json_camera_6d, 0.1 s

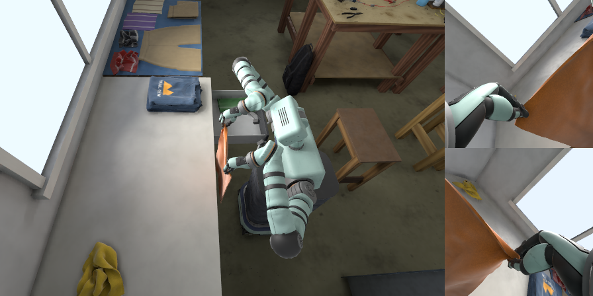R 13 -106 1034, -26 52 81, -96 -8 -25, 0, tips 15 34 105, 18 45 105, 4 43 105. L 31 91 906, -25 52 82, 96 8 25, 0, tips 10 -43 103, 17 -35 103, 4 -47 108. Base. Camera 1932, 6 -53 -85
{"right": {"position": [0.013, -0.106, 1.034], "rotation": [0.067, 0.850, -0.523, -0.964, -0.080, -0.254], "gripper": 0.000, "thumb": [0.015, 0.034, 0.105], "index": [0.018, 0.045, 0.105], "middle": [0.004, 0.043, 0.105]}, "left": {"position": [0.031, 0.091, 0.906], "rotation": [-0.070, -0.851, 0.521, 0.965, 0.075, 0.252], "gripper": 0.000, "thumb": [0.010, -0.043, 0.103], "index": [0.017, -0.035, 0.103], "middle": [0.004, -0.047, 0.108]}, "base": [0.000, 0.000, 0.000]}

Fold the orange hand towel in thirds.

{"right": {"position": [-0.016, -0.095, 1.050], "rotation": [0.067, 0.850, -0.523, -0.960, -0.089, -0.267], "gripper": 0.000, "thumb": [0.018, 0.069, 0.084], "index": [0.016, 0.023, 0.093], "middle": [0.004, 0.031, 0.098]}, "left": {"position": [0.005, 0.103, 0.922], "rotation": [-0.069, -0.851, 0.520, 0.960, 0.086, 0.268], "gripper": 0.000, "thumb": [0.017, -0.073, 0.084], "index": [0.015, -0.019, 0.092], "middle": [0.004, -0.028, 0.097]}, "base": [0.000, 0.000, 0.000]}
